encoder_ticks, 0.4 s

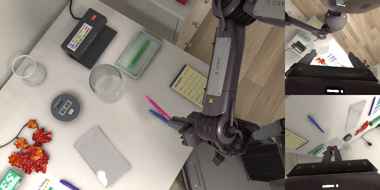R joints 25 43 -78 112 -70 -98 -145, 342 -216 926, 55 -42 -72, 82 43 38, 11. L joints 164 6 -107 104 -53 68 -159, 302 -61 1414, 0 0 -100, 0 100 0, 110. Torso joints 910. Camera 459 -120 1774, -5 -23 -97, -98 21 0
2337,2541,1163,3328,1251,937,402,11,3914,2117,825,3236,1449,2825,241,110,910

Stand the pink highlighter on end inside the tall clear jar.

2363,2713,1303,3464,1286,1105,475,0,3914,2117,825,3237,1448,2825,241,110,910
